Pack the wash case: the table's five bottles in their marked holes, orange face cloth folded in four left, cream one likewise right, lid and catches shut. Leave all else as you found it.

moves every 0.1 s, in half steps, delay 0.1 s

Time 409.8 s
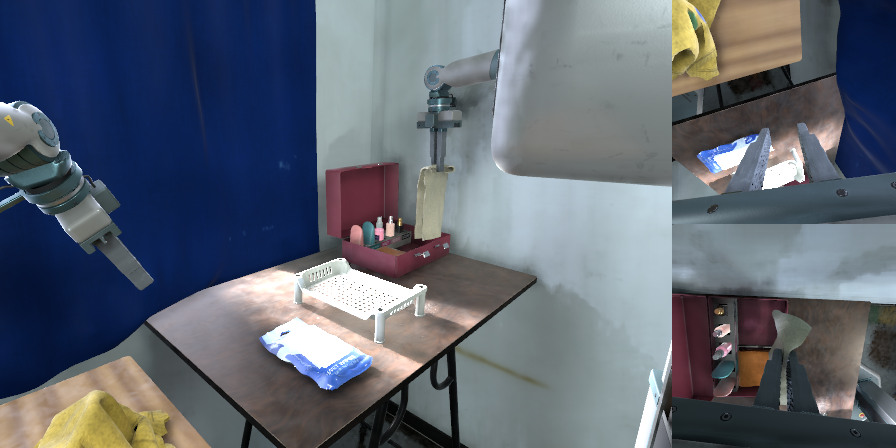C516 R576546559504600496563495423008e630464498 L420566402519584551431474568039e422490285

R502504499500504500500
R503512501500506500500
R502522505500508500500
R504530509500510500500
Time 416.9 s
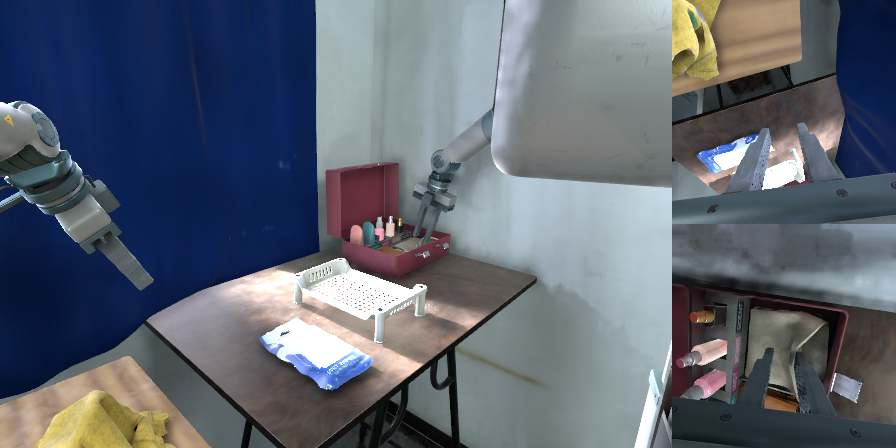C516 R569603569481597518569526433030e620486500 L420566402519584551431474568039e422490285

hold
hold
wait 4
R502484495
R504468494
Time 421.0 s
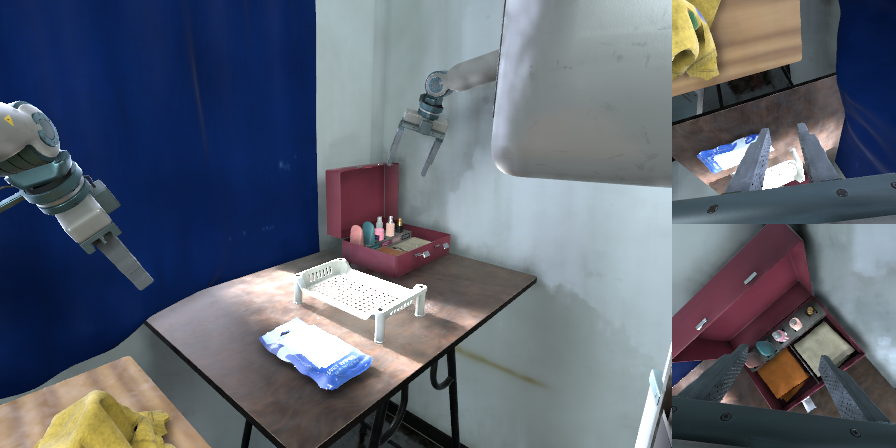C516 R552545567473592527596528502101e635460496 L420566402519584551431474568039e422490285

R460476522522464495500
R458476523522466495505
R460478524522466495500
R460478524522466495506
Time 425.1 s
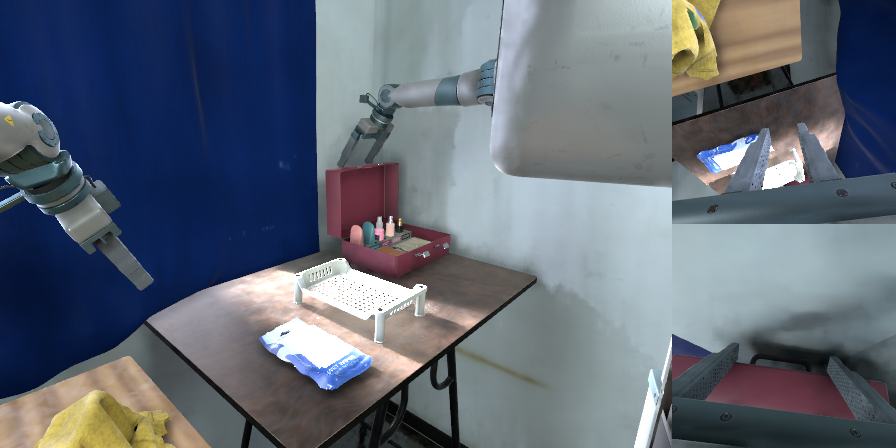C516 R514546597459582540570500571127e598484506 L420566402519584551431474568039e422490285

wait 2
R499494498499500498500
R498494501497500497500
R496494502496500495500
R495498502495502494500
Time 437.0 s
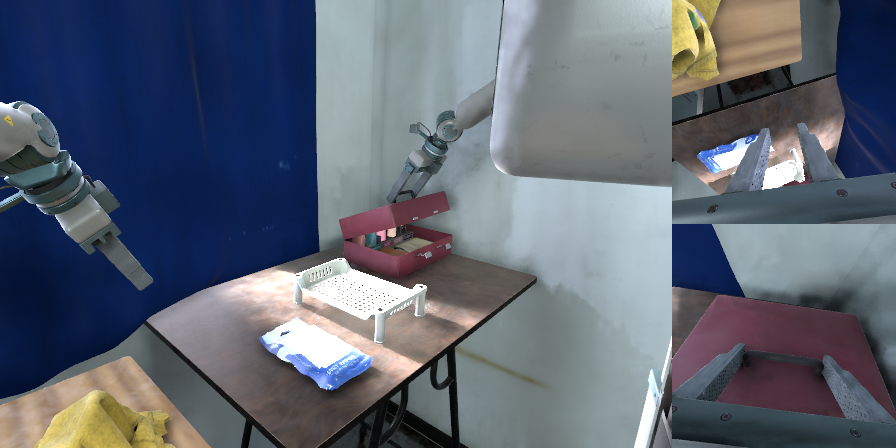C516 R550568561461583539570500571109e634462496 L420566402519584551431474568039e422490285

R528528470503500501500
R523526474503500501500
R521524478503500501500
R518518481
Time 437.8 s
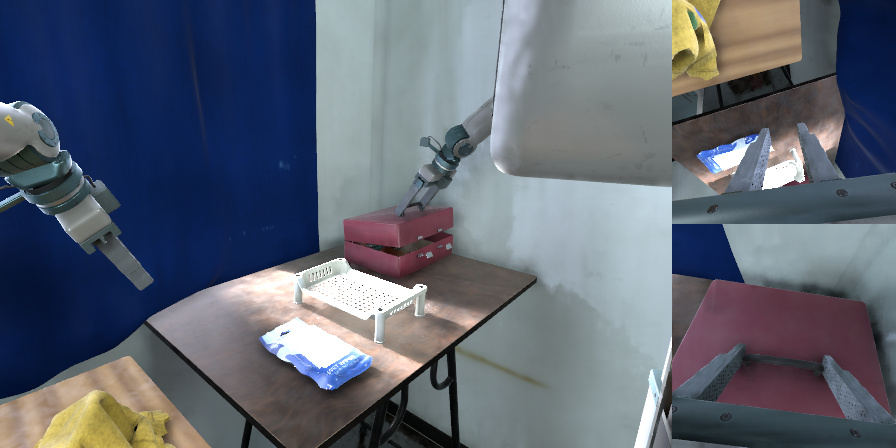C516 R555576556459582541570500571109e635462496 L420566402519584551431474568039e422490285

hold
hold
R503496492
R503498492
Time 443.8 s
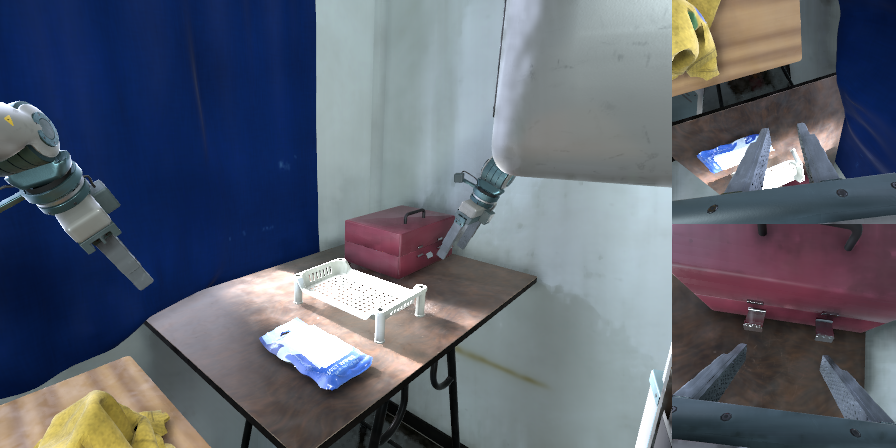C516 R582600529470591530570500572105e639463494 L420566402519584551431474568039e422490285

hold
hold
hold
hold
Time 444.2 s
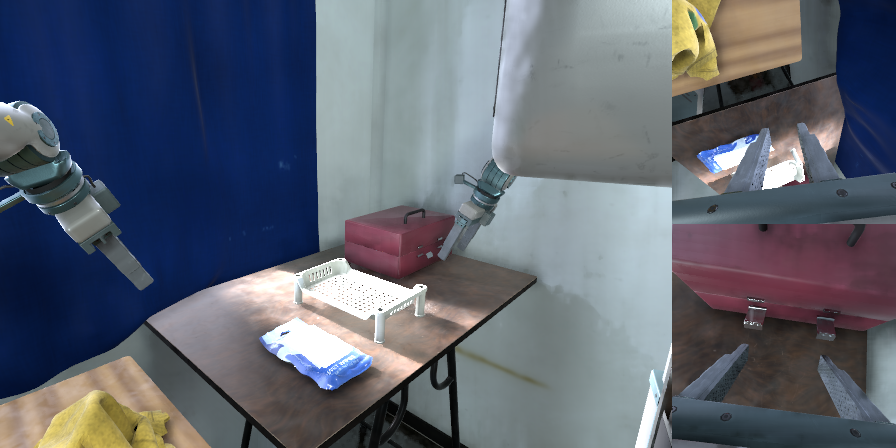C516 R583601528470591530570500572100e639463494 L420566402519584551431474568039e422490285

R502498499
R500502500
R499506503
R497510503
R498510505
R498510505
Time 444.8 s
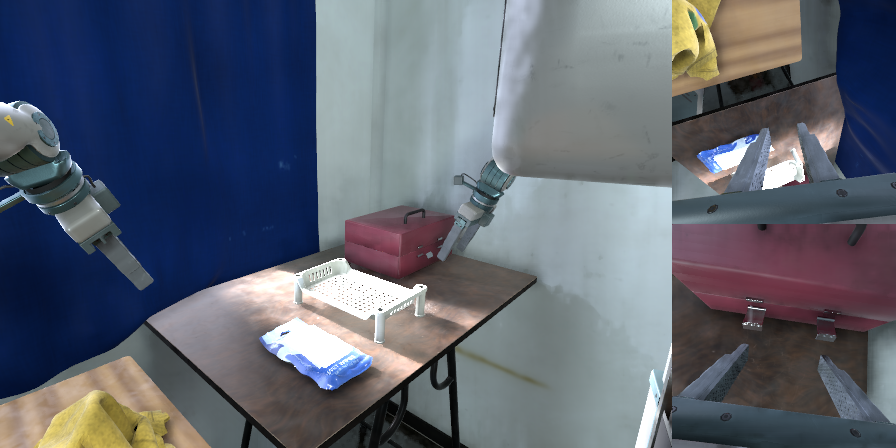C516 R582602529470591530570500572100e638464494 L420566402519584551431474568039e422490285

R497510503
R497510503
R497510503
R497510503
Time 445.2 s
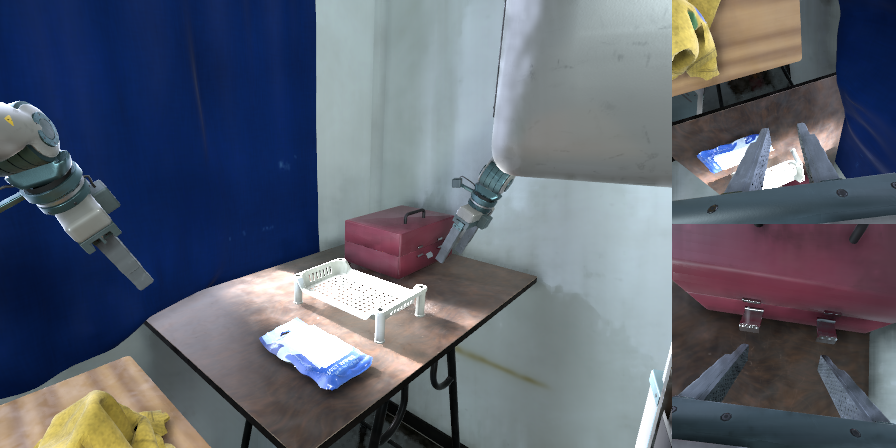C516 R582604530470591530570500572100e637466495 L420566402519584551431474568039e422490285

R495510504
R495512504
R495512504
R497512503
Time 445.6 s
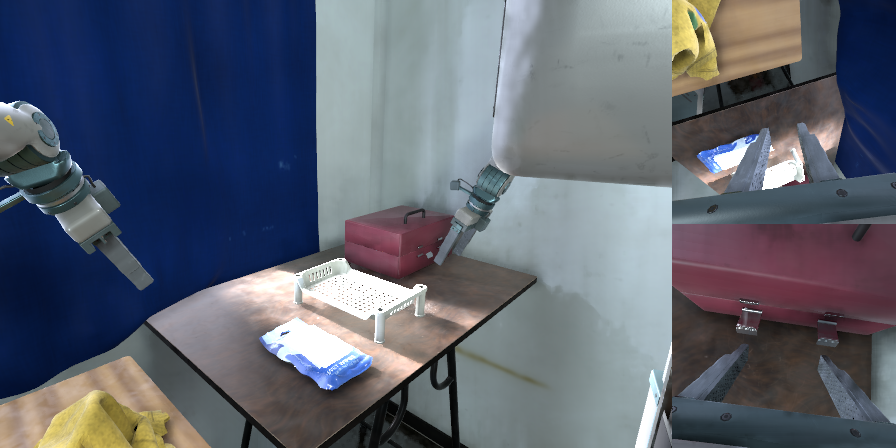C516 R581606531470591530570500572100e636468496 L420566402519584551431474568039e422490285

R497510503
R498510505
R496510506
R496510506
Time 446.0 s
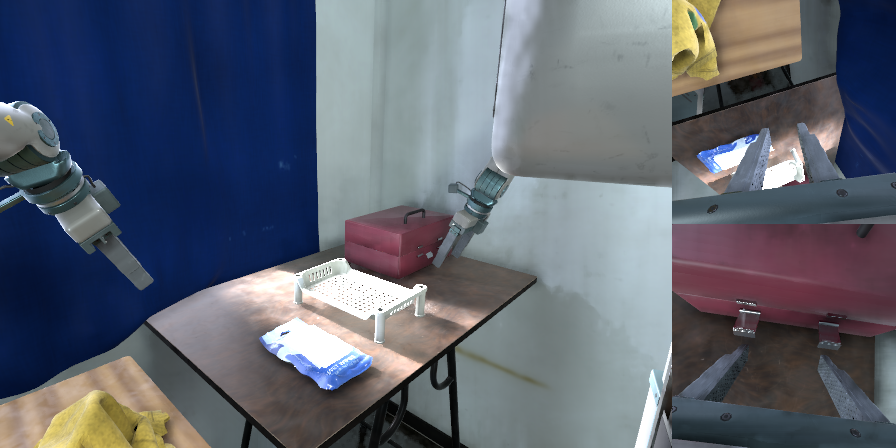C516 R580608532470591529570500572100e634470496 L420566402519584551431474568039e422490285

R495510504
R497510503
hold
R500496500
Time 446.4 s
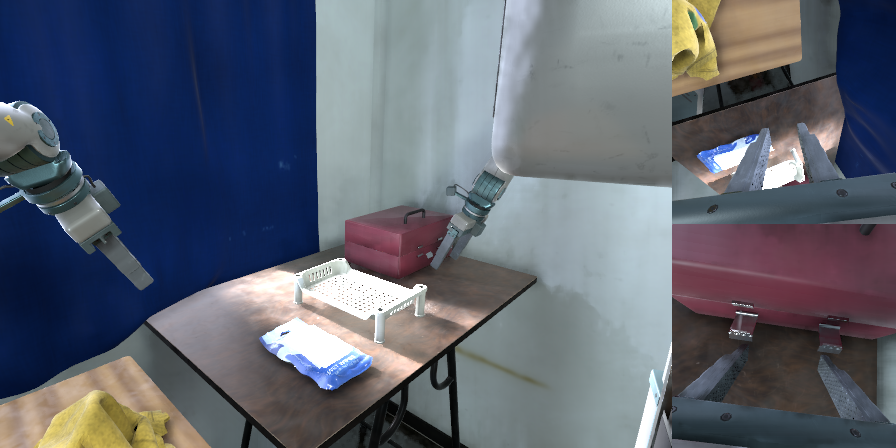C516 R579610534470591529570500572100e633472497 L420566402519584551431474568039e422490285

R499488498
R499484498
R499482498
R500482500
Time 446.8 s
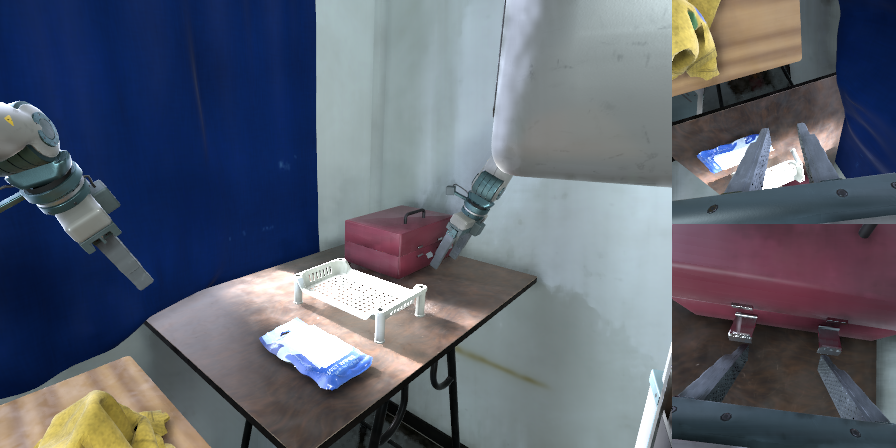C516 R579609534470591530570500572100e633472497 L420566402519584551431474568039e422490285

R500482500
R500484500
R499484498
R498484501
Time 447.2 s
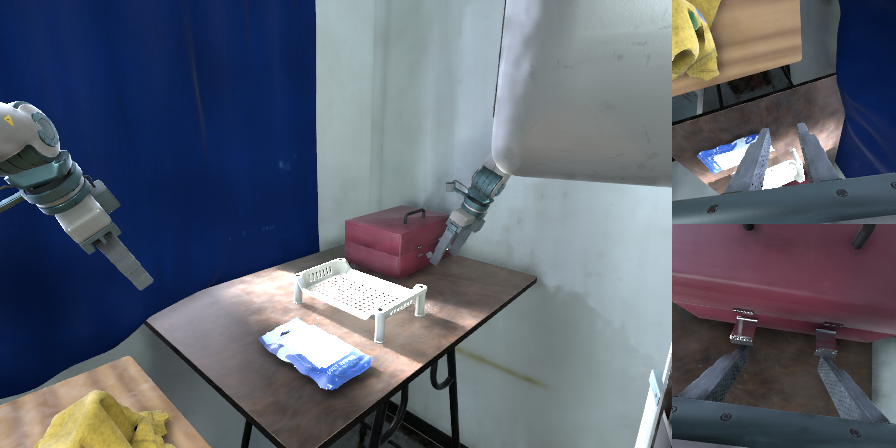C516 R579607534470591530570500571100e634470496 L420566402519584551431474568039e422490285

R498484501
R496484502
R495484504
R494484505501500502500
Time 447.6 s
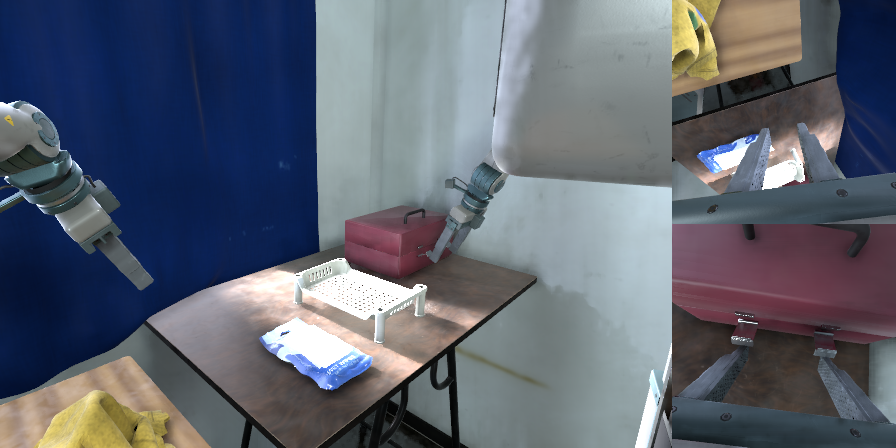C516 R579605535470591529570500572100e635469496 L420566402519584551431474568039e422490285

R492484506
R492486506
R490488507
R490490507
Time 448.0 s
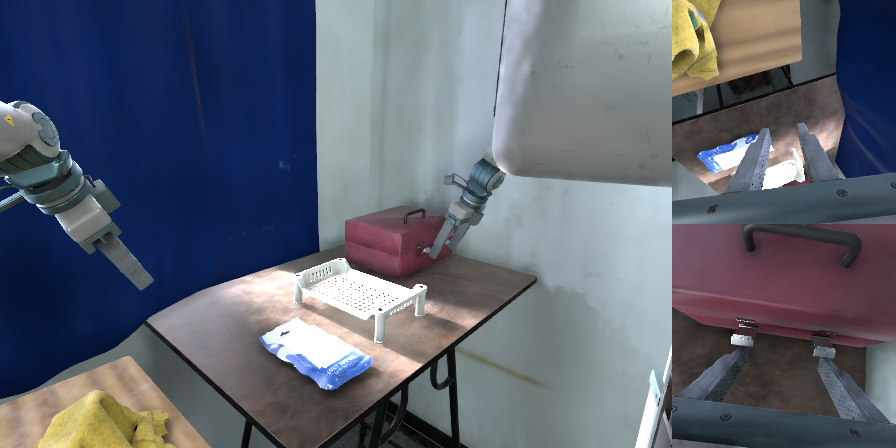C516 R578602536470591529570500572100e636467496 L420566402519584551431474568039e422490285

R492490506
R494490505
R495492504
R495494504
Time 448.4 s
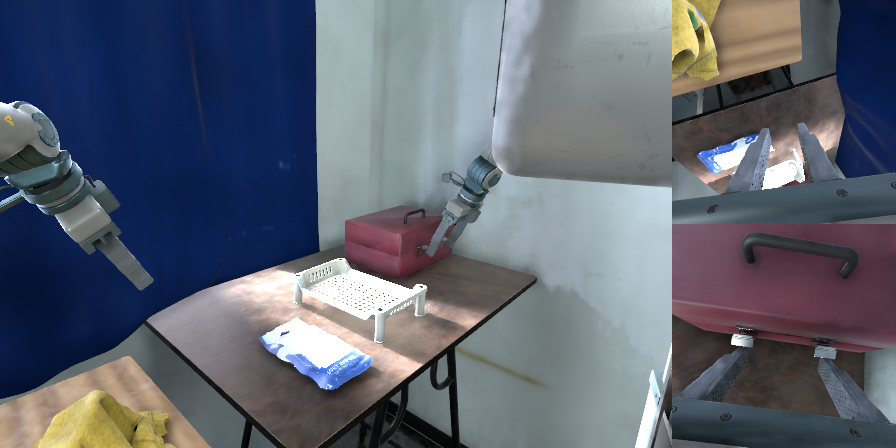C516 R576601537470591530570500572100e635467496 L420566402519584551431474568039e422490285

R495494504
hold
R496496502
hold
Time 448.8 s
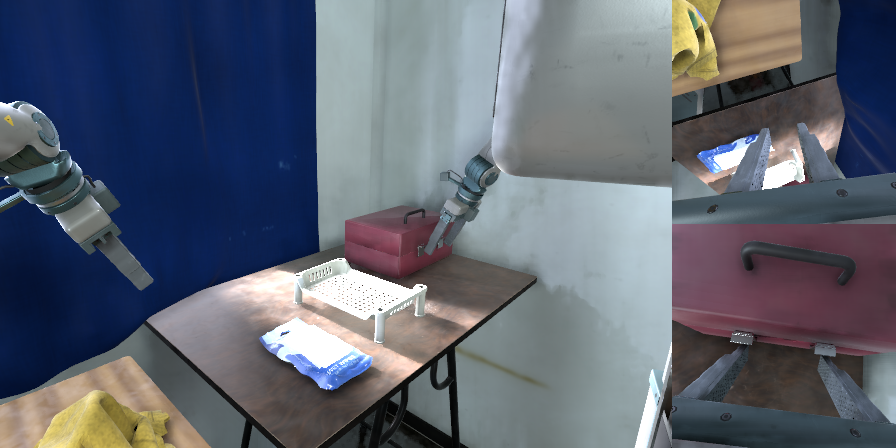C516 R575601538470591530570500572100e635467496 L420566402519584551431474568039e422490285

R496498500
hold
hold
hold
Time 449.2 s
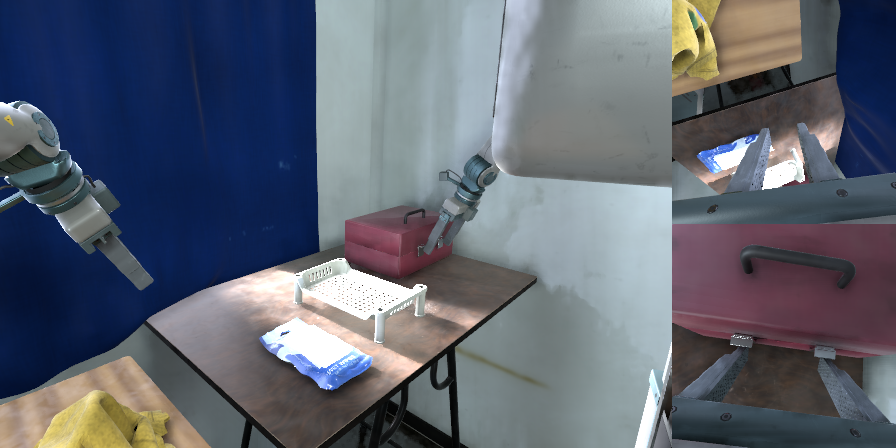C516 R574600539470591530570500571100e635467496 L420566402519584551431474568039e422490285

R508494490500500500505
R517490479500500500506
R529484467503500501500
R535474460503500503507
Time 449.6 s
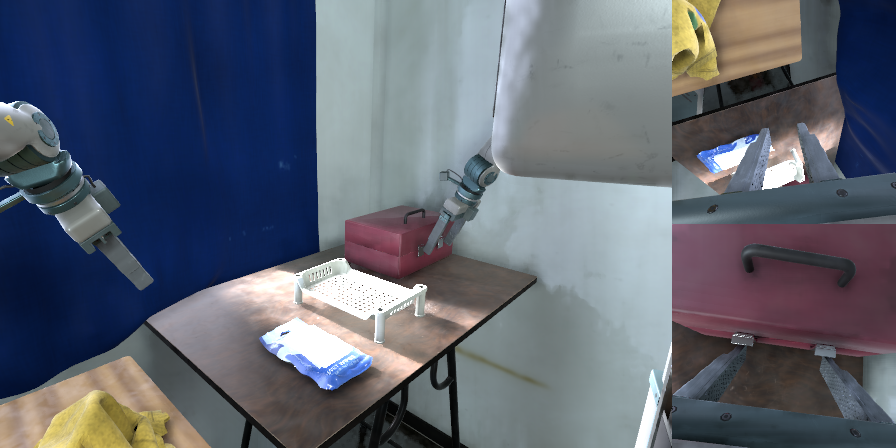C516 R575600538470591529570500571106e636467496 L420566402519584551431474568039e422490285

R532460455508500507500
R526446451512500512507
R520438452514500516500
R516434453514500518506e570472451
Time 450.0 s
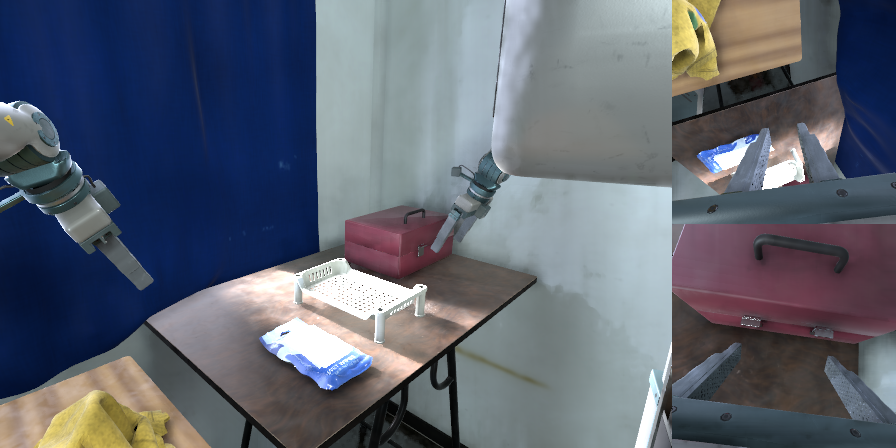C516 R580595531467589533570499571120e641461492 L420566402519584551431474568039e422490285

R513436457514500518500e568480447
R512442458514500516500
R508454464513500514500
R506464473509500511500
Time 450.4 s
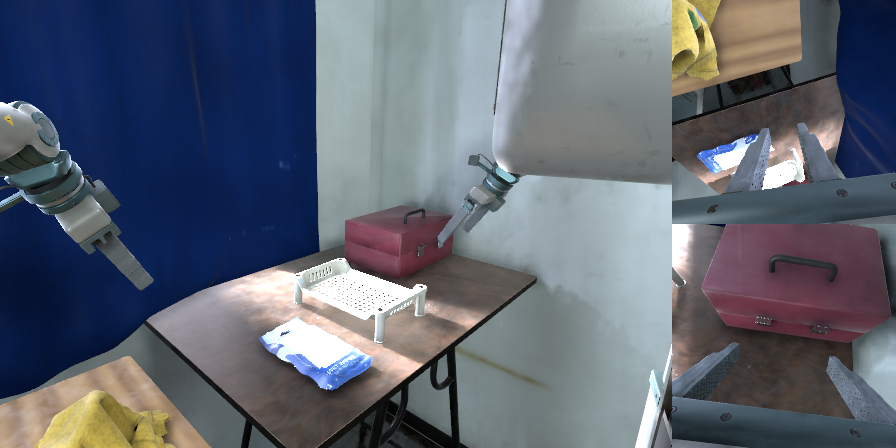C516 R583585525460582540570500571126e652456484 L420566402519584551431474568039e422490285

R502476484
hold
hold
hold
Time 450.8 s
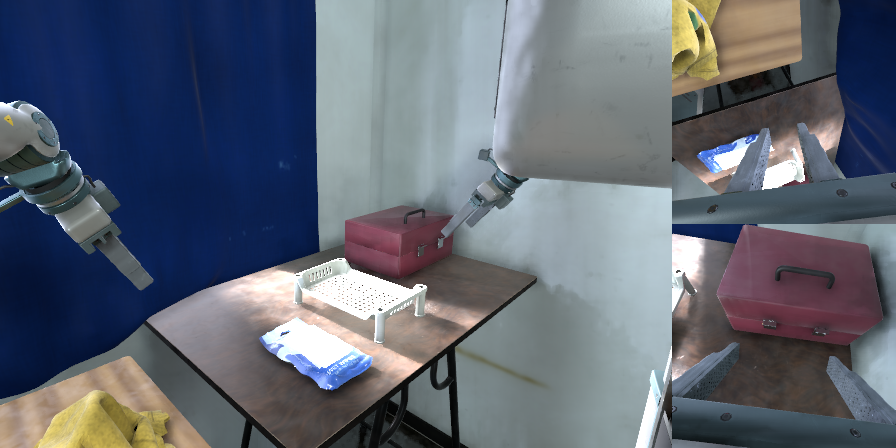C516 R583581521456579543570500571126e657456480 L420566402519584551431474568039e422490285

R501498497
hold
hold
hold
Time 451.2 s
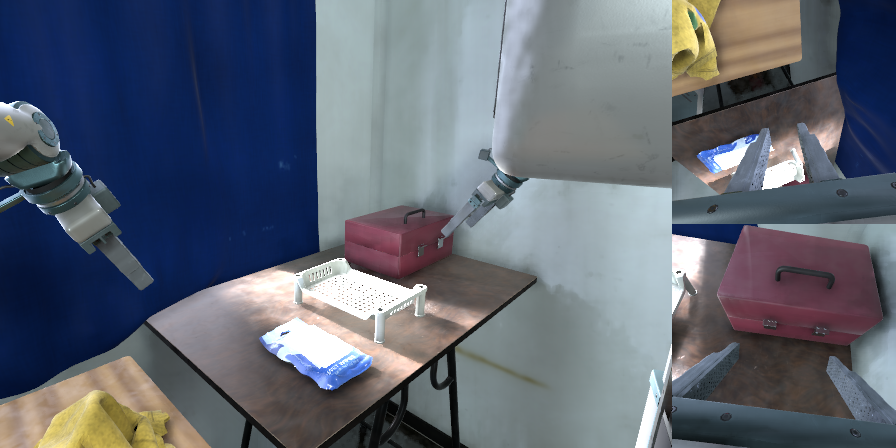C516 R583580521456579543570500571126e657456480 L420566402519584551431474568039e422490285

hold
hold
hold
hold
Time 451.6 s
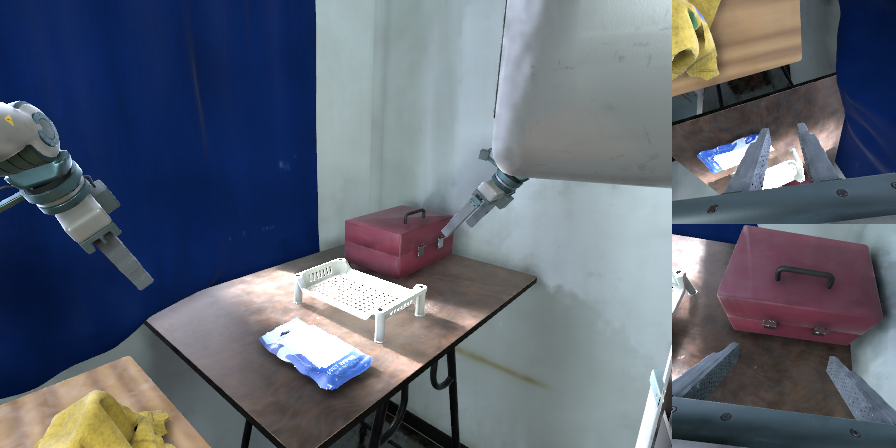C516 R583580521456579543570500571126e657456480 L420566402519584551431474568039e422490285

done
